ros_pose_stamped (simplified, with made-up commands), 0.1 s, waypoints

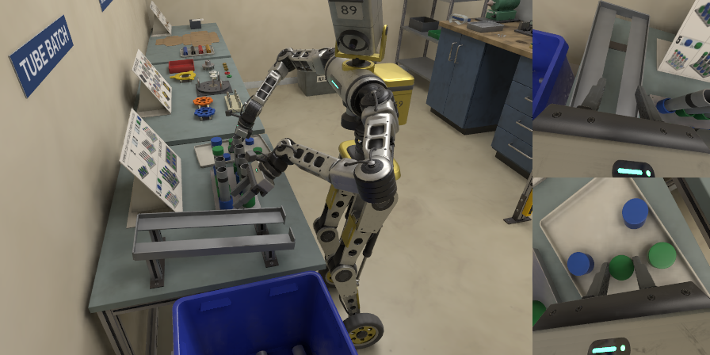R 466 -331 847, 49 -9 -86, -19 -98 0, 40. L 476 266 1000, 76 5 -65, 6 -100 0, 53. Base. Camera 482 1165 1665, -9 -83 -55, -99 13 -4
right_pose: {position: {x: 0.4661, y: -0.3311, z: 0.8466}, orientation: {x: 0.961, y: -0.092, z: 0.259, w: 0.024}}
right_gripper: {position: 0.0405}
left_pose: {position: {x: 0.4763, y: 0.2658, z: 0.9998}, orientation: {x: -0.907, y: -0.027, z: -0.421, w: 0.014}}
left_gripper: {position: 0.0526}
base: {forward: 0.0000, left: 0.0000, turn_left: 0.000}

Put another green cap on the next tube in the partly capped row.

right_pose: {position: {x: 0.4692, y: -0.3116, z: 0.8947}, orientation: {x: 0.961, y: -0.093, z: 0.260, w: 0.024}}
right_gripper: {position: 0.0306}
left_pose: {position: {x: 0.4760, y: 0.2660, z: 0.9992}, orientation: {x: -0.905, y: -0.026, z: -0.424, w: 0.012}}
base: {forward: -0.0002, left: 0.0000, turn_left: 0.000}
